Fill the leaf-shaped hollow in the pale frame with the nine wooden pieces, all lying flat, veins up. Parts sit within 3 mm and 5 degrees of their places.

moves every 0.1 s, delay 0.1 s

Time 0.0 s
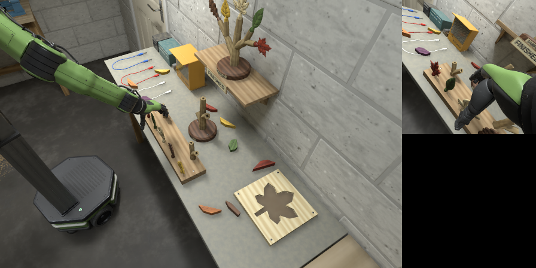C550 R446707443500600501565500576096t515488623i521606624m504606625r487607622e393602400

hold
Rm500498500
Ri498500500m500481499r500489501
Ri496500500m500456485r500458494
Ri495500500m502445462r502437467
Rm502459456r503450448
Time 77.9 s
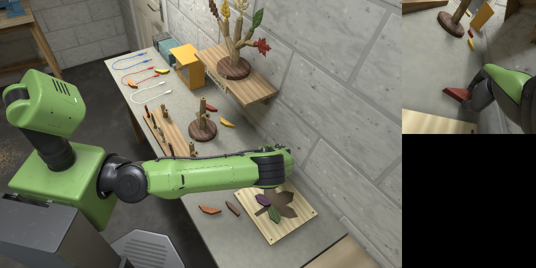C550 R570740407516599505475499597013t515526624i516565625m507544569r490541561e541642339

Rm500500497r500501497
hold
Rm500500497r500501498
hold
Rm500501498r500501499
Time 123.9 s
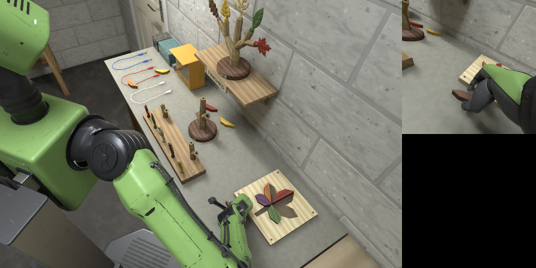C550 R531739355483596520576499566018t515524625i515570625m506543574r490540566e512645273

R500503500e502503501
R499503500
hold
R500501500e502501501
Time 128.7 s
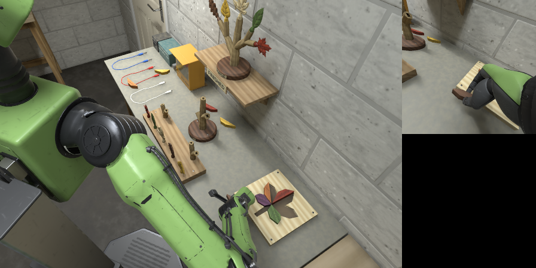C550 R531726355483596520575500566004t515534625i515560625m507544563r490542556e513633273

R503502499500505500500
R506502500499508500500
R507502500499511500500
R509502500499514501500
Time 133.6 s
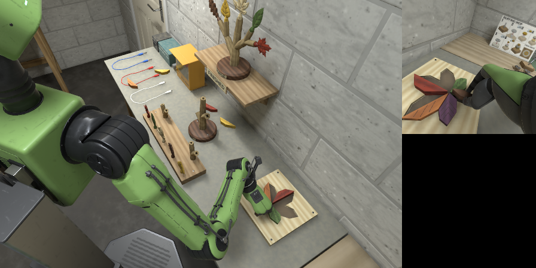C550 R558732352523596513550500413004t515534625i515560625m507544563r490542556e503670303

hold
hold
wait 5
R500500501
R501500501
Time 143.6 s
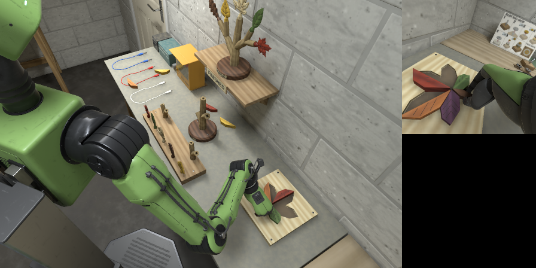C550 R559737353519597512549501413004t515534624i515561626m507545563r490543555e502671307

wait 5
R499501500
hold
R498500500
hold
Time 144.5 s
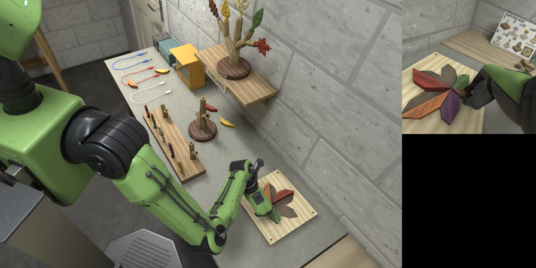C550 R559737353519597512549501413004t515534624i515561626m507545563r490543555e502671307

hold
hold
hold
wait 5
Rt500506499i501493498
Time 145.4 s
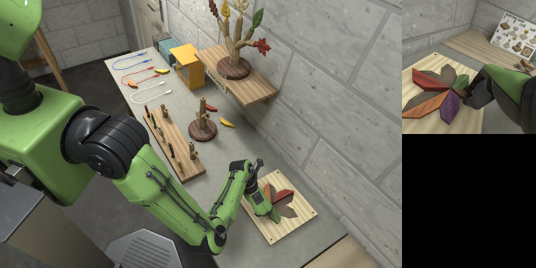C550 R559737353519597512549501413004t515534624i515561626m507545563r490543555e502671307

Rt500501500i500499500
Rt500499500i500501500
R499500500t500498500i499503500
Rt500496499i499503499
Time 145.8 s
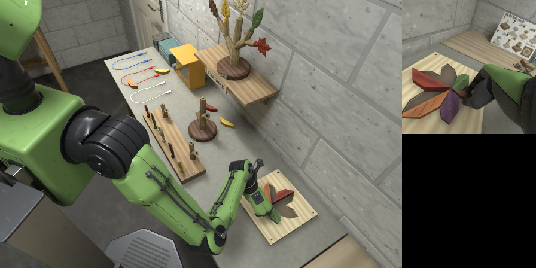C550 R559737353519597512549501413006t515532625i515562626m507545563r490543555e502671307

Rt501495500i500504500m500500502r500499502
Ri500503500m500498504r500499505
Rt500498500m500499507r500499505
Rm500500505r500499505
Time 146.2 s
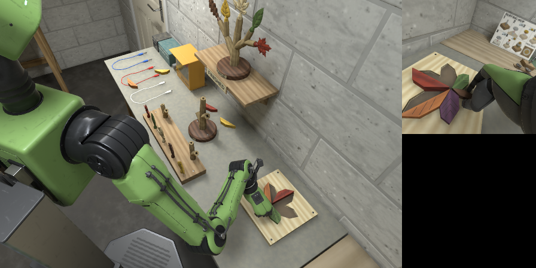C550 R559737353519597512549501413013t515528625i515567626m507544566r490542559e502671307

Ri500499500m500500503r500499505
Rm500500502r500499505
Rm499500502
Rm499500502
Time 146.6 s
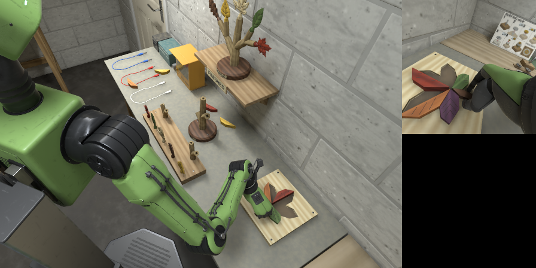C550 R558737353519597512549501413012t515528624i515566626m507543570r490541565e502671307

R500498500m500500502
R500492500m500500502e500492501
R500483500m500500502e500484501
R500477500m500500502e500478501
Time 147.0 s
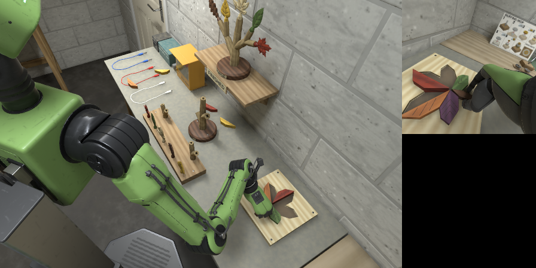C550 R559735353519597512549501413012t515528624i515566626m506543573r490541566e502671306

R500476500e500477500
R500479500e500478501
R500486500e499484501
hold
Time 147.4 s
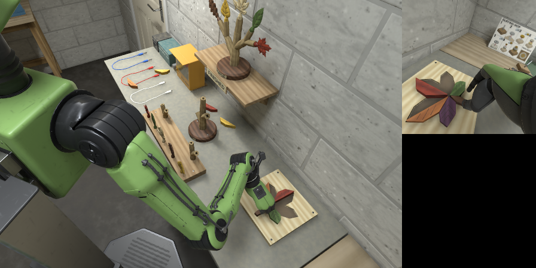C550 R559726353519597512549501413012t515528624i515566626m506543574r490541566e502661307

hold
hold
hold
hold
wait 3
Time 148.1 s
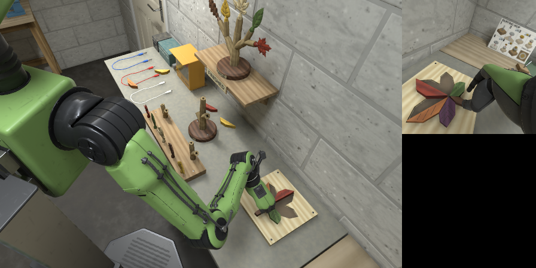C550 R559725353519597512549501413012t515528624i515566626m506543574r490541566e502660307

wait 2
R501498495499499500500t500494500i500506499
R503497489497498499500
R504496481496497499500i500505500
R504496475494496498500
R505495468492495498500
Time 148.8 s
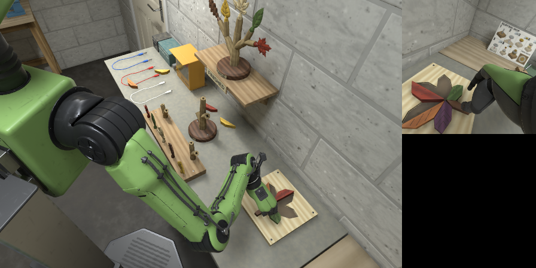C550 R560724348520598509551498414020t515522624i515572625m506543574r490541566e503658303

R506495463490494499500
R506496461490493499500
R505496460490493499500
R504497459489494500500
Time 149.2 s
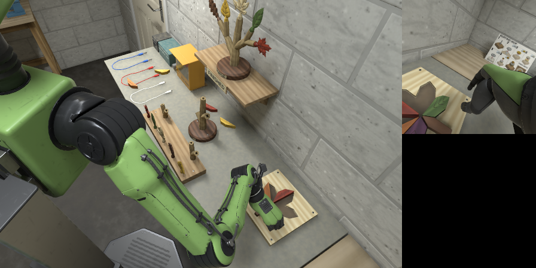C550 R562722334522598498558486420021t515522624i515572626m506543574r490541566e505652293

R504497459489494500500
R504497458488494501500
R503497458488494501500
R503497459489494502500
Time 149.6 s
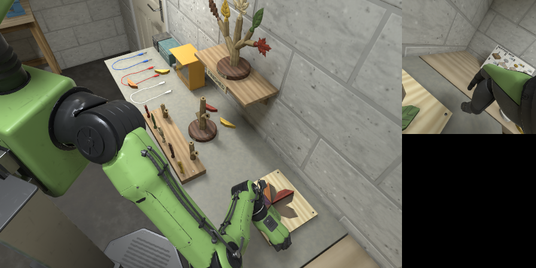C550 R563721316522596485565474429021t515522624i515572626m506543574r490541566e507644284

R503496460489494502500
R502495460488494502500
R502494462489494503500
R501494466490495503500
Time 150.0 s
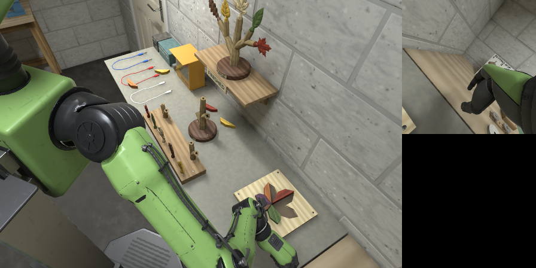C550 R564720298521593471572465440021t515522624i515572626m506543574r490541566e508636277

R501495472491496502500
R501495479493497502500
R501496485495497502500
R500498492
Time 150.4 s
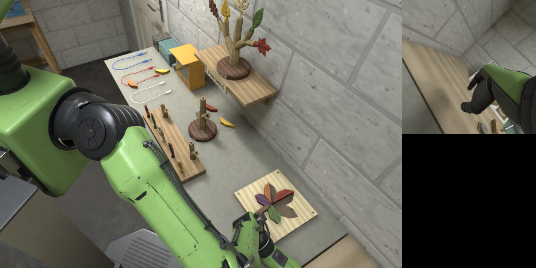C550 R564717286520590461577461449021t515522624i515572626m506543574r490541566e510630273

hold
hold
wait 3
R500499499
hold
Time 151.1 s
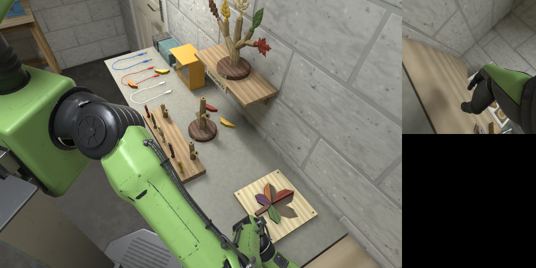C550 R564717283520589459578460452021t515522624i515572626m506543574r490541566e510629272

hold
hold
B500500502
B500500509
B500500519
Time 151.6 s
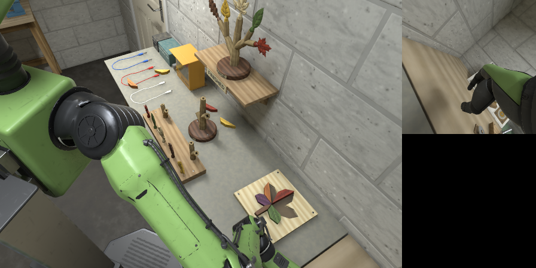C550 R564717284520589459578460452021t515522624i515572626m506543574r490541566e510628272

B500500529
R500500502 B500500539
B500500548
B500500556
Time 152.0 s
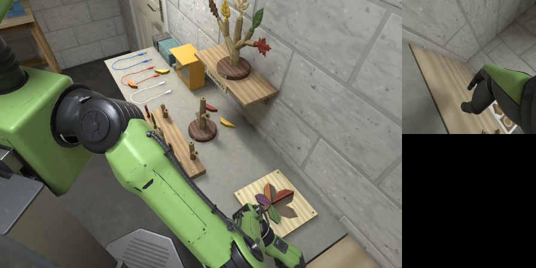C550 R567717298524589461582460459021t515522624i515572626m506543574r490541566e514629280

R499499501 B500500563
B500500569
R500499501 B500500575
B500500579
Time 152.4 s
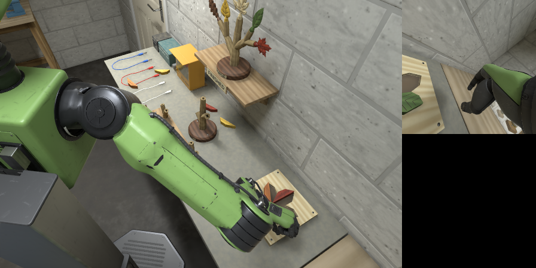C550 R570717327530589466588460475021t515522624i515572626m506543574r490541566e521629299

B500500583
B500500585
B500500586
R499499500 B500500585
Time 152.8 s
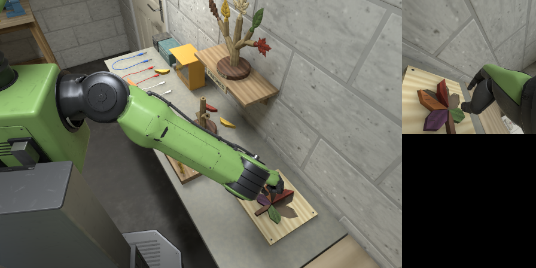C550 R565717365538589474592460497021t515522624i515572626m506543574r490541566e524629325

B500500583
B500500580
B500500575
B500500570
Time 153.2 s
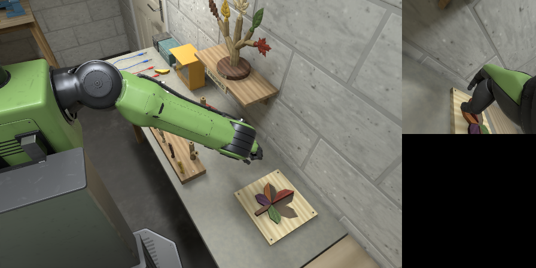C550 R551717400543589484590460519021t515522624i515572626m506543574r490541566e521629352

B500500564
B500500557
R501500499 B500500548
B500500539
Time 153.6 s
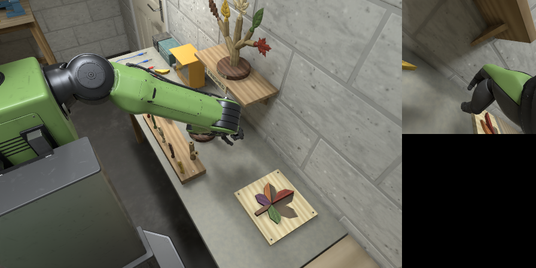C550 R536717424545589492585460534021t515522624i515572626m506543574r490541566e514629372

B500500530
B500500520
R501499499 B500500510
R501499498
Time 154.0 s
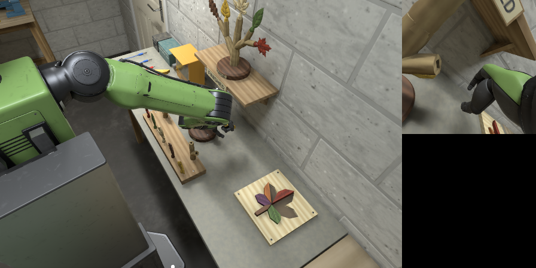C550 R528717434545589495582460541021t515522624i515572626m506543574r490541566e510629382

hold
R500500500
hold
hold
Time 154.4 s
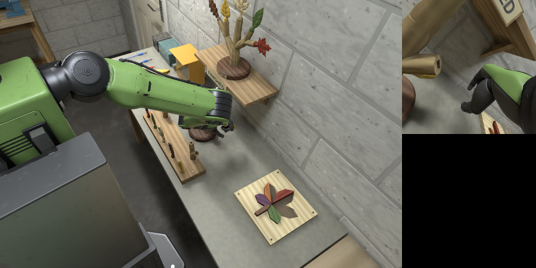C550 R528717433545589496582460541021t515522624i515572626m506543574r490541566e510628382

R500500500500500500500
hold
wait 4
R499502500
R499509500e500510500
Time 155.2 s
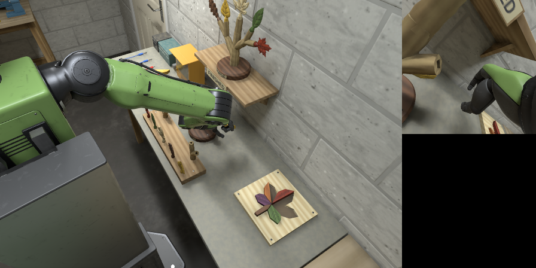C550 R528717433545589495582460541021t515522624i515572626m506543574r490541566e509629382

R500518500e500518500
R500523499e501523500
R500520500e500520500
R500512500
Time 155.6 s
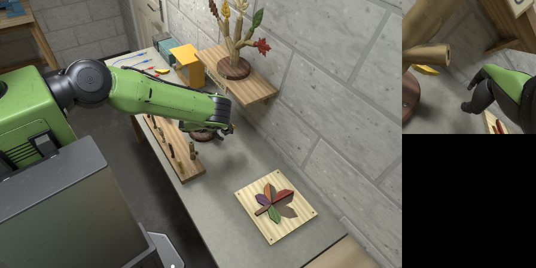C550 R528723433545589495582460541021t515522624i515572626m506543574r490541566e509635382

hold
hold
hold
hold
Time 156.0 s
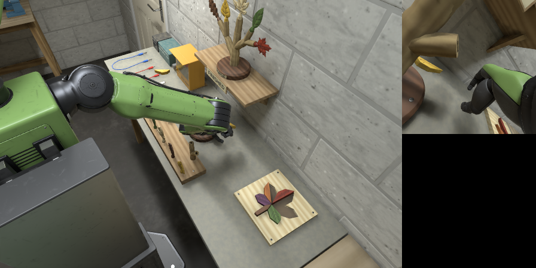C550 R528726433545589495582461541021t515522624i515572626m506543574r490541566e509638382

R502501501500498500500
R505502501500497501500
R510503501501495502500
R513504500501494504500
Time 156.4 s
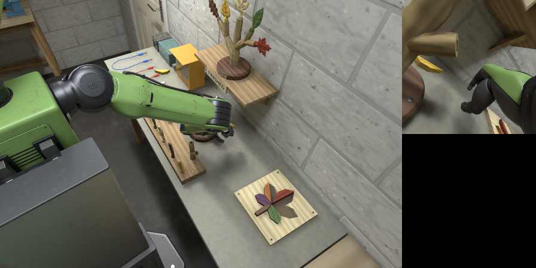C550 R529727434544590496582462543021t515522624i515572626m506543574r490541566e510637382

R518506500501494505500
R521508500502495507500
R522508500503496508500
R522507499502496508500
